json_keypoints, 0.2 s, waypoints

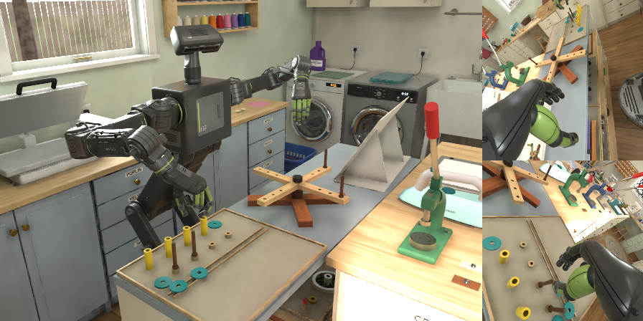R 432 -496 149, 0 0 -100, 84 54 0, 27, tips 15 26 125, 24 68 126, 6 68 125, -10 40 66, -21 39 60. L 317 289 206, -1 0 -100, -46 89 0, 72, tips 15 -3 124, 21 -90 125, 4 -90 126, -12 -91 121, -28 -93 108. Base. Camera 1088 -1209 663, -54 76 -36, 82 57 -2
{"right": {"points": [431.9, -496.6, 269.0, 412.3, -509.1, 148.9, 451.9, -483.5, 149.0], "thumb": [14.9, 25.9, 124.6], "index": [24.1, 67.8, 125.6], "middle": [6.3, 68.2, 125.3], "ring": [-10.3, 39.9, 65.7], "little": [-21.4, 39.1, 59.7]}, "left": {"points": [317.2, 289.0, 325.7, 295.2, 329.6, 205.8, 337.9, 247.9, 205.7], "thumb": [15.2, -3.2, 124.2], "index": [21.1, -90.4, 125.3], "middle": [4.2, -90.3, 125.5], "ring": [-12.4, -91.4, 121.4], "little": [-28.1, -92.9, 107.9]}, "base": [0.0, 0.0, 0.000]}

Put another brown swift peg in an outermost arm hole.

{"right": {"points": [431.7, -507.7, 229.9, 412.1, -520.1, 109.8, 451.6, -494.5, 110.0], "thumb": [14.8, 25.9, 124.7], "middle": [6.3, 68.3, 125.4], "ring": [-10.3, 39.9, 65.8], "little": [-21.2, 39.1, 59.8]}, "left": {"points": [317.2, 288.7, 325.7, 295.3, 329.3, 205.8, 337.9, 247.8, 205.7], "thumb": [15.2, -3.1, 125.0], "index": [21.2, -90.3, 125.8], "middle": [4.3, -90.4, 125.5], "ring": [-12.4, -91.1, 121.2], "little": [-28.1, -93.1, 107.9]}}
